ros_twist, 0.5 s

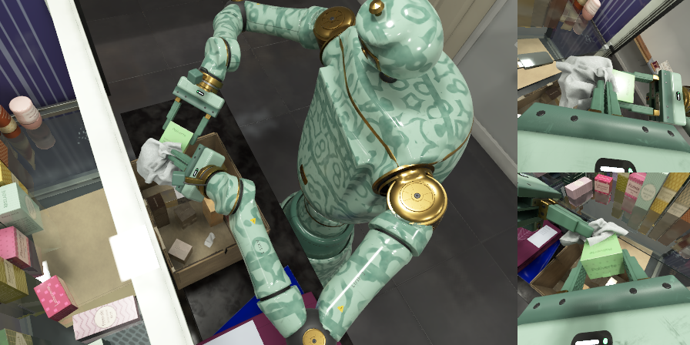R 475 -80 427, 57 58 -59, 80 -55 24, 60. L 493 -12 432, 49 -77 -40, -58 -63 52, 3. Base. Camera 487 458 1171, -20 -47 -86, -97 21 11

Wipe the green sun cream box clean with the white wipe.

right_twist: {linear: {x: 0.000, y: 0.000, z: 0.000}, angular: {x: -0.08, y: -0.08, z: 0.07}}
right_gripper: {position: 0.050}
left_twist: {linear: {x: 0.056, y: 0.031, z: -0.024}, angular: {x: 0.00, y: 0.00, z: 0.00}}
left_gripper: {position: 0.005}
cmd_vel: {linear: {x: 0.000, y: 0.000}, angular: {z: 0.000}}
